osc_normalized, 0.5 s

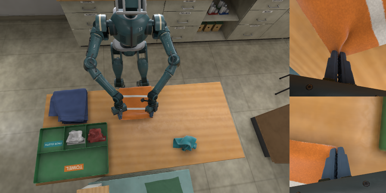R 662 -124 64, 46 0 -89, 34 -92 17, 2. L 663 129 62, 46 1 -89, -60 74 -30, 4. Base. Camera 1005 -62 1323, -37 11 -92, 10 99 8

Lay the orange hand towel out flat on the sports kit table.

[0.000, 0.000, 0.000, 0.000, 0.000, 0.000, 1.00, 0.000, 0.000, 0.000, 0.000, 0.000, 0.000, 0.94, 0.689, 0.060, 0.023]
